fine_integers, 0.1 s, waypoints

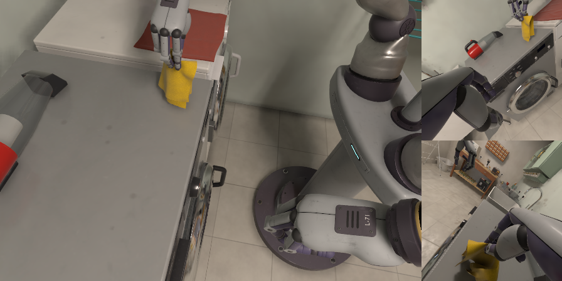R 621 -57 136, 4 17 -98, 30 94 17, 0, tips 16 42 137, 23 55 138, 6 54 138, -11 28 70. L 434 349 147, 0 0 -100, -93 37 0, 40, tips 17 -23 137, 25 -80 138, 6 -80 138, -11 -31 88. Camera 607 453 574, -9 -55 -83, -100 8 5
62129,-5682,13621,4717,30760,2714,0,1582,4231,13732,2275,5545,13817,550,5431,13783,-1102,2792,7034,43411,34907,14730,-17576,26038,-75,4040,1661,-2304,13688,2506,-7980,13795,550,-8009,13758,-1088,-3050,8775

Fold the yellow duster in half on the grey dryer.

61806,-5575,14038,5678,30711,1487,0,2198,8394,11477,2080,3210,12642,550,3525,12511,-1089,2806,6996,43412,34892,14739,-17574,26039,-91,4061,1657,-2236,13632,2496,-7976,13797,550,-8002,13736,-1089,-3055,8791
